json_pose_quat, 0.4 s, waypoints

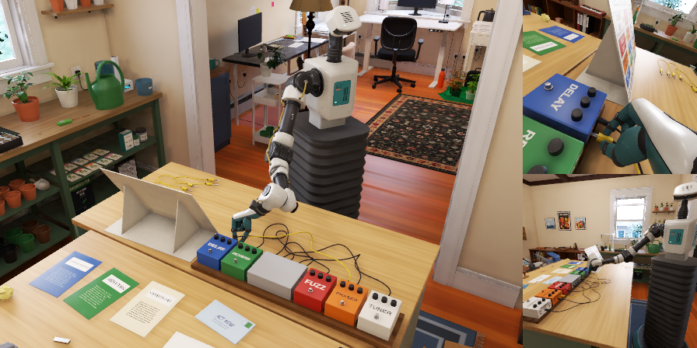R 402 -638 50, 21 -26 -94, -83 -56 -3, 1, tips 15 35 124, 18 57 126, 7 45 63, -10 43 56, -21 42 51. Base. Camera 1642 -1122 1051, -80 37 -48, 42 91 0
{"arm": {"position": [0.402, -0.638, 0.050], "rotation": [0.067, 0.867, -0.467, 0.159], "gripper": 0.001, "thumb": [0.015, 0.035, 0.124], "index": [0.018, 0.057, 0.126], "middle": [0.007, 0.045, 0.063], "ring": [-0.010, 0.043, 0.056], "little": [-0.021, 0.042, 0.051]}, "base": [0.000, 0.000, 0.000]}

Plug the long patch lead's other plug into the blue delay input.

{"arm": {"position": [0.407, -0.644, 0.051], "rotation": [0.066, 0.868, -0.465, 0.160], "gripper": 0.000, "thumb": [0.020, 0.064, 0.111], "index": [0.022, 0.027, 0.110]}}
